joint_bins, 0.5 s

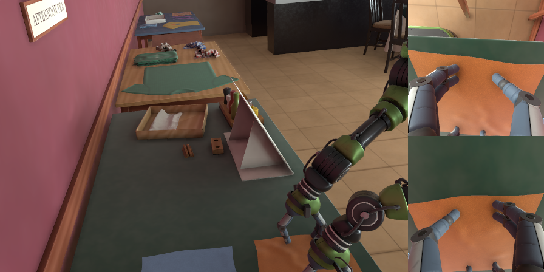R joints -24 -3 71 -30 -35 -133, 440 -96 17, -1 0 -100, -100 6 1, 59, tips 0 -39 145, 12 37 147, -12 38 146. L joints -22 -2 70 -23 -32 -145, 451 96 17, -1 0 -100, 100 -6 -1, 60, tips 0 38 146, 12 -38 147, -12 -39 147. Torso joints 841. Base. Camera 761 713 743, -8 -90 -42, -99 12 -7

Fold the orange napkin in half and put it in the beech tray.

128 128 128 128 128 128 70 128 131 128 128 123 128 128 122 128 128 128 129 128 128 128 72 128 123 128 128 132 128 128 130 128 128 128 128 128
